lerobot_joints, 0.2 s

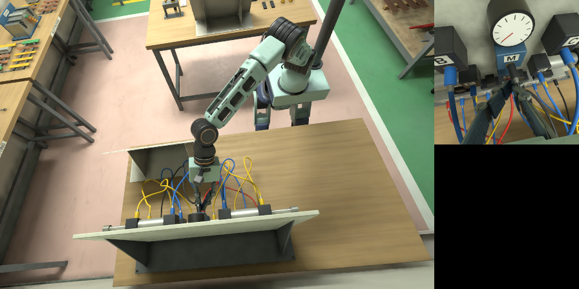R joints 39 38 -13 74 40 42 -74, 595 -470 238, 58 -17 -79, 0 -98 20, 21. Torso joints 367. Base. Camera 739 -357 967, -46 -6 -89, 9 99 -11
{"j1.pos": 38.7, "j2.pos": 38.0, "j3.pos": -12.6, "j4.pos": 74.2, "j5.pos": 40.4, "j6.pos": 41.6, "j7.pos": -74.4, "grip.pos": 15, "t1.pos": 367.3, "forward.pos": 0.0, "left.pos": 0.0, "turn_left.pos": 0.0}

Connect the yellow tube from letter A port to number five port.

{"j1.pos": 38.3, "j2.pos": 34.0, "j3.pos": -10.2, "j4.pos": 83.9, "j5.pos": 44.8, "j6.pos": 29.8, "j7.pos": -84.5, "grip.pos": 15, "t1.pos": 367.1, "forward.pos": 0.0, "left.pos": 0.1, "turn_left.pos": 0.0}
